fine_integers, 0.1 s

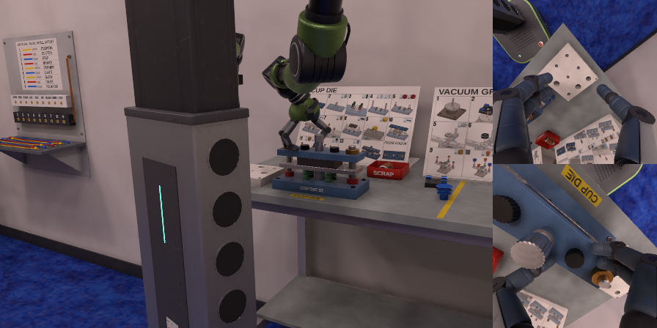R 398 186 116, 0 0 -100, -88 48 0, 49, tips 0 -34 129, 12 28 131, -12 35 130. L 318 428 204, 0 0 -100, 51 86 0, 65, tips 0 42 145, 12 -40 146, -12 -41 146. Base. Camera -558 -728 387, 61 76 -23, 77 -63 -5
39834,18558,11629,15955,-27052,26,4900,0,-3444,12888,1152,2849,13051,-1151,3482,13037,31806,42849,20428,8271,30288,-24,6491,0,4157,14509,1151,-4022,14617,-1151,-4065,14614,0,0,0

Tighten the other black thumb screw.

39946,18628,11597,15947,-27033,-4,5128,0,-3778,12957,1151,2922,13064,-1152,3098,13039,31855,42840,20411,8274,30295,-22,6602,0,4225,14485,1151,-4114,14599,-1152,-4106,14594,-14,-10,-3
